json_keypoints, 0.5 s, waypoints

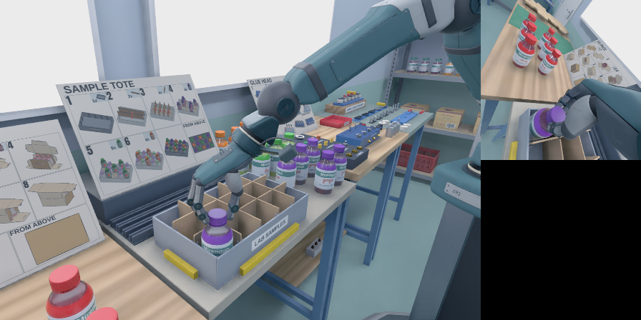R 710 -152 107, 0 0 -100, 97 -25 0, 28, tips 15 23 124, 21 66 125, 4 65 125. Base. Camera 888 293 412, -42 -83 -37, -90 44 3
{"arm": {"points": [710.2, -151.9, 227.5, 687.0, -145.7, 107.5, 733.2, -157.7, 107.4], "thumb": [15.2, 22.6, 124.4], "index": [20.9, 66.2, 125.5], "middle": [3.9, 64.6, 124.9]}, "base": [0.0, 0.0, 0.000]}

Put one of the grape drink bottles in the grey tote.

{"arm": {"points": [710.3, -151.8, 227.3, 680.3, -143.9, 107.4, 740.1, -159.5, 107.3], "thumb": [15.0, 13.9, 124.4], "index": [20.7, 75.7, 125.5], "middle": [3.6, 73.9, 125.1]}}
